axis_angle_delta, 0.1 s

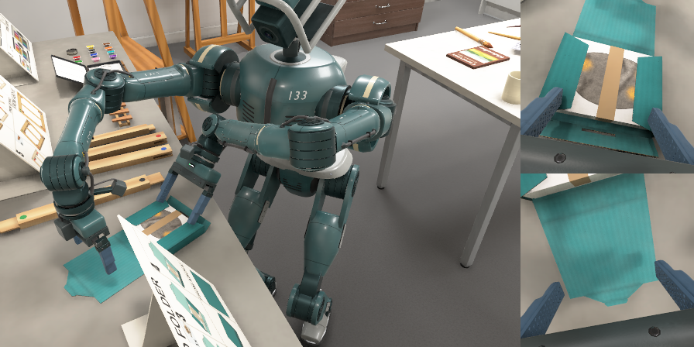R 590 -182 63, -5 2 -100, 29 96 0, 110. L 382 -125 42, 66 -19 -72, -28 -96 0, 103. Base. Camera 1035 414 761, -72 -35 -60, -44 90 0

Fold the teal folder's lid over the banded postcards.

right position: 4.3 -1.2 -1.0; rotation: -0.25 -0.96 0.11 4.5
left position: 0.0 0.0 -0.7; rotation: 0.46 0.89 -0.02 0.9
base: 0.0 0.0 0.0
